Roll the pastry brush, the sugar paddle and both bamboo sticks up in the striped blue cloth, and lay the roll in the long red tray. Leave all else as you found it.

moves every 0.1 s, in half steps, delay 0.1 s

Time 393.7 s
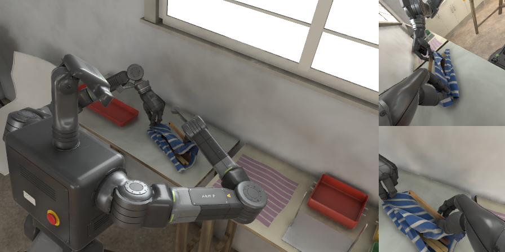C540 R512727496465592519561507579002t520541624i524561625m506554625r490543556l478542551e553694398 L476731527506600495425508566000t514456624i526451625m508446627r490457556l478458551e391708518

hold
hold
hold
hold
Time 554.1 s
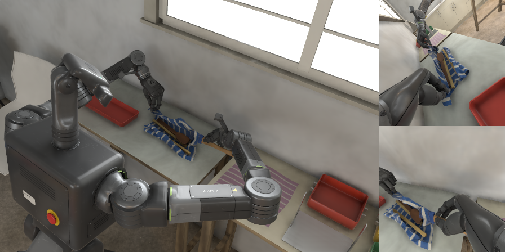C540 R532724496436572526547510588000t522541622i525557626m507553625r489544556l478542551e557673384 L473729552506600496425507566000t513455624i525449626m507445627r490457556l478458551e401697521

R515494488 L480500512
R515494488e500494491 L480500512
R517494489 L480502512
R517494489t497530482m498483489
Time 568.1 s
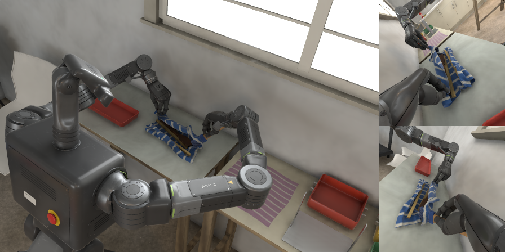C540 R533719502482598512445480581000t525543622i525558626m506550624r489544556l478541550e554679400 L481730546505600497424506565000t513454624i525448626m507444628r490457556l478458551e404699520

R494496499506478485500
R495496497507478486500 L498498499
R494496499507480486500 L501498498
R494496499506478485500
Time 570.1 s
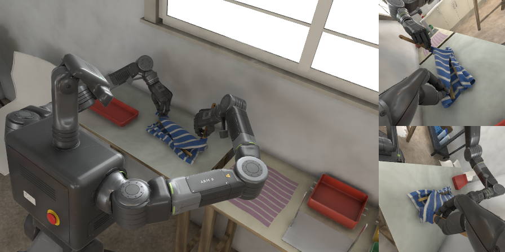C540 R529719501515592536402509518000t525543622i525558626m506550624r489544556l478541550e552677407 L483730544505600497424506565000t513454624i525448626m507444628r490457556l478458551e404699519

R492498494506480485500 L499498497
R491498495506478485500 L499496497
R492500494507478486500e499494502 L500498496
R491500495507478486500
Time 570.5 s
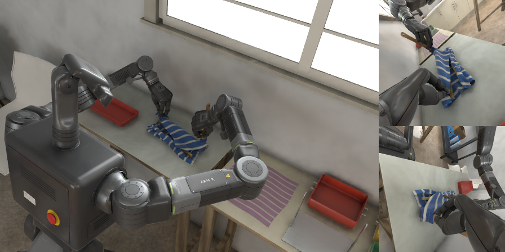C540 R528719501519589542402519504000t525543622i525558626m506550624r489544556l478541550e552677407 L483730544506600496425507565000t513454624i525448626m507444628r490457556l478458551e404699519

R494500494506480485500
R493502496506480485500 L499498497
R494500494504482488500 L499498497
R494500494505486491500
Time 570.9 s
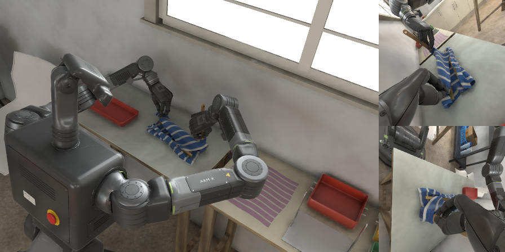C540 R527720500521585549404528492000t525543622i525558626m506550624r489544556l478541550e552676407 L483730543506600496424507565000t513454624i525448626m507444628r490457556l478458551e404699519

R496498495504490493500
R497498496503494495500 L499496497
hold
hold
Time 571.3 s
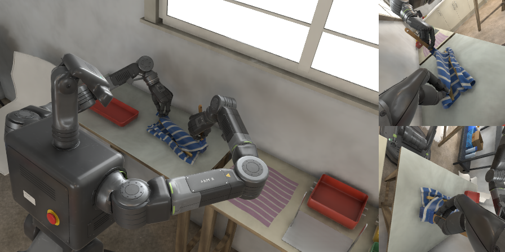C540 R526720500521583552406532486000t525543622i525558626m506550624r489544556l478541550e552676406 L483730543506600496424507565000t513454624i525448626m507444628r490457556l478458551e404699519

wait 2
R498500499
R498502499
R499506497
R499508497i495478490
R501508498
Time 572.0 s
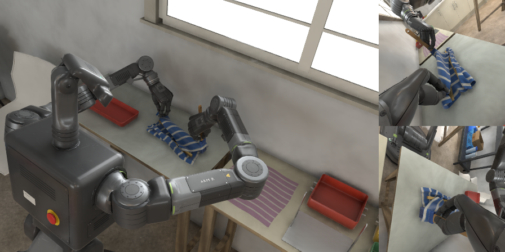C540 R526721500521583552406532486000t525543622i525558626m506550624r489544556l478541550e552677406 L484730543506600496424507565000t513454624i525448626m507444628r490457556l478458551e405699519

R501506498
R499504497
R499504497i496477489m499490493
R498504499
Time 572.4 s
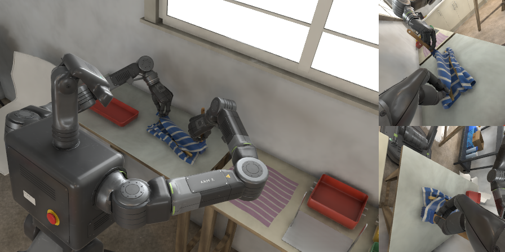C540 R526722500521583552406532486000t525543622i523559626m506549623r489544556l478541550e552677406 L484730543506600496424507565000t513454624i525448626m507444628r490457556l478458551e405699519

R499506497i496478491m499490494 L498498499
R500508496i494482492m500492495
R502508496t495533480i496480491
R500508500t494531481i498477489
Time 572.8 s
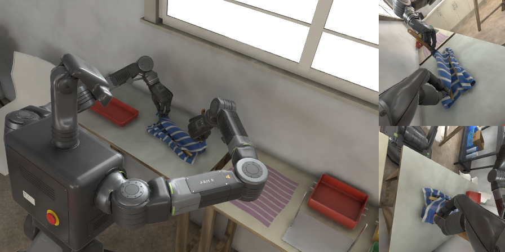C540 R526723500521582553406533486000t526543621i521558626m507547622r489544556l478541551e552678406 L483730543506600496424507565000t513454624i525448626m507444628r490457556l478458551e405699519

R501512498i494480491m498495497
R502498496i493481492m499497499
hold
Rt490533480i493481491m500499499
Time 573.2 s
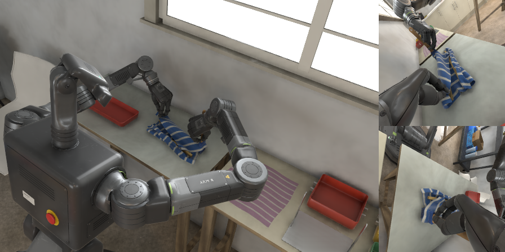C540 R526723500520582553406532487000t530542621i527557626m506545621r489544556l478541551e552678406 L483730543506600496424507565000t513454624i525448626m507444628r490457556l478458551e405699519

Ri494479490m499498498
Rt491531481i496477489m499498499
Rt491530482i496478490
hold
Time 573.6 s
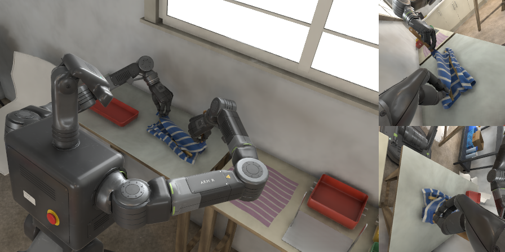C540 R526722500521583552406532486000t529543621i526558626m506546621r489544556l478541551e552678406 L484730543506600496425507565000t513454624i525448626m507444628r490457556l478458551e405699519

R498498499t491529482i498475488m500498499
Rt494526484i502474489m499491494
hold
hold
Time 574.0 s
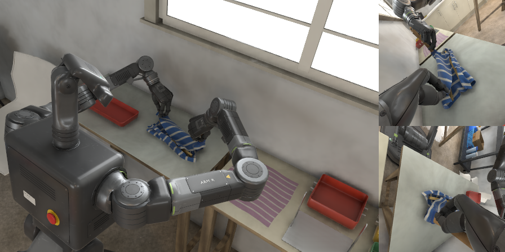C540 R526723500521583552406532486000t530550618i521559626m505543620r489544556l478541551e552678406 L484730543506600496424507565000t513454624i525448626m507444628r490457556l478458551e405699519

hold
hold
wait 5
R499500497498500499500
R498500499497500496500 L501500498
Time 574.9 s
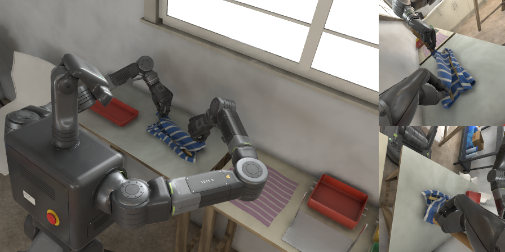C540 R526722500521583552406532486000t531549619i523558626m505540618r489544556l478541551e552678406 L483730543506600496424507565000t513454624i525448626m507444628r490457556l478458551e405699519

R497500501 L501502498
R496502503497500494500 L501502498
R496502503495500493500 L499502497
R494502503495500493500 L501502498
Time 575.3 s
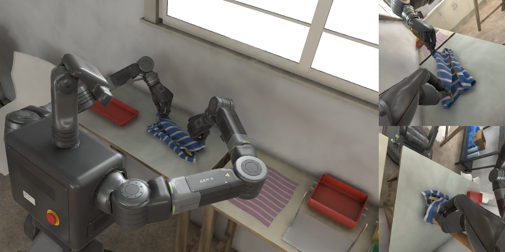C540 R526722500523583551407535486000t531549619i523558626m505539618r489544556l478541551e552677407 L484731543506600496425507565000t513454624i525448626m507444628r490457556l478458551e405699519

R494502503495500493500 L501502498
R495502504495500493500 L502502496
R495504504495500493500 L500502496
R494504503495500493500 L500502496
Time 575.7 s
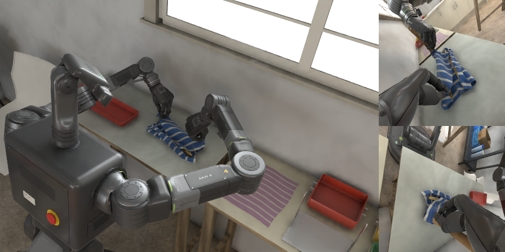C540 R525723501527584548409538484000t532549619i523558626m505539618r489544556l478541551e551676410 L484731543506600496425507565000t513454624i525448626m507444628r490457556l478458551e405700519

R494504503495500493500 L501502498
R495504504495500493500 L504502497
hold
R498504499497500496500 L501500498
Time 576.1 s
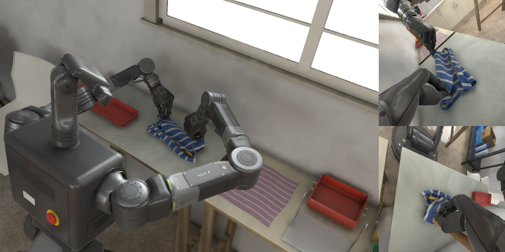C540 R524723502530584545411542483000t532549619i523558626m505539618r489544556l478541551e549674413 L485732542506600496425507565000t513454624i525448626m507444628r490457556l478458551e406700519

hold
hold
hold
R501504498504504500500t492524487i496476489m500497498
R501506498508510502500t490515492i498483492m500504501r500499502l500499501
